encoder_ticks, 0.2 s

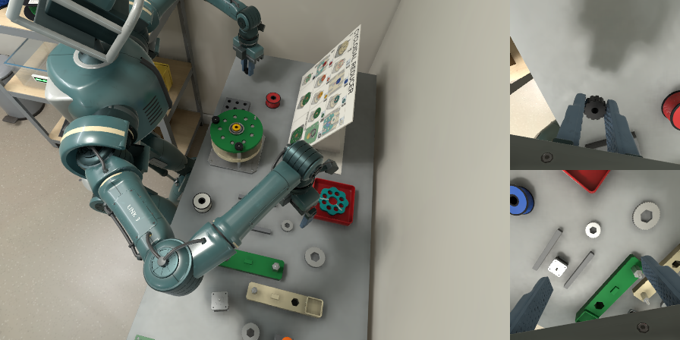R joints 102 60 -89 97 -83 101 6, 462 -319 181, 0 0 -100, 54 -84 0, 106. L joints 88 66 -92 115 88 -88 -91, 405 293 69, -1 0 -100, 64 -77 0, 24. Torso joints 371. Base. Camera 330 -622 883, 7 50 -86, 100 -8 3
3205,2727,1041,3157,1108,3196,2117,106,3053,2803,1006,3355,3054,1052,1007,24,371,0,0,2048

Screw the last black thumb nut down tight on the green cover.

3205,2727,1041,3157,1108,3196,2117,106,3069,2792,1024,3360,3074,1025,1125,17,371,0,0,2048
